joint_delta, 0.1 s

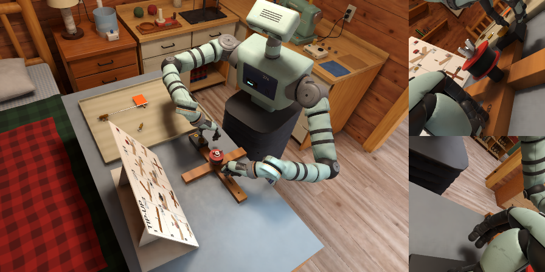R joints 92 37 -68 84 149 -95 -42, 456 9 55, 0 0 -100, -70 72 0, 41, tips 19 8 105, 20 62 105, 6 62 105. L joints 38 51 -13 106 108 -73 -11, 529 178 28, 16 -30 -94, -42 84 -34, 0, tips 18 -37 67, 14 -41 105, 5 -36 63. Torso joints 178. Base. Camera 1070 494 913, -52 -43 -74, -69 72 7

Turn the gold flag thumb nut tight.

R508474499466503494497489t497512499i500500500m500500500 L497493493490492499492500t500500500i499499500m500500500 B500500500
